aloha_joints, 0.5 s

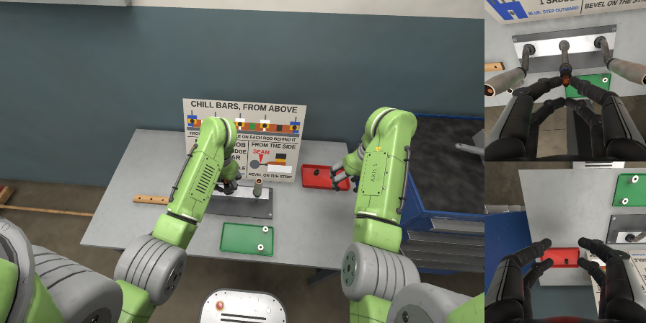R joints 13 -24 93 42 124 143 20, 473 -288 1024, 0 0 -100, -1 100 0, 40, tips 18 -28 147, 18 28 147, -18 28 146, -18 -28 146. L joints -15 -28 91 43 131 133 -131, 458 95 981, 0 0 -100, -12 -99 0, 9, tips 19 13 146, 18 -12 145, -18 -6 143, -18 6 143. Torso joints 797. Base. Head 5 55. Camera 105 6 1633, 57 5 -82, 9 -100 0
[-0.266, -0.496, 1.580, 0.751, 2.287, 2.316, -2.279, 0.07, 0.019, 0.013, 0.146, 0.018, -0.012, 0.145, -0.018, -0.006, 0.143, -0.018, 0.006, 0.143, 0.226, -0.416, 1.621, 0.725, 2.165, 2.491, 0.358, 0.32, 0.018, -0.028, 0.147, 0.018, 0.028, 0.147, -0.018, 0.028, 0.146, -0.018, -0.028, 0.146, 0.797, 0.000, 0.000, 0.000, 0.086, 0.959]

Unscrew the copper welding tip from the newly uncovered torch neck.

[-0.279, -0.465, 1.518, 0.803, 2.257, 2.360, -1.968, 0.00, 0.019, 0.004, 0.142, 0.018, 0.002, 0.140, -0.018, -0.001, 0.140, -0.018, 0.001, 0.141, 0.225, -0.415, 1.621, 0.724, 2.165, 2.491, 0.358, 0.32, 0.018, -0.028, 0.147, 0.018, 0.028, 0.147, -0.018, 0.028, 0.146, -0.018, -0.028, 0.146, 0.797, 0.000, 0.000, 0.000, 0.087, 0.959]
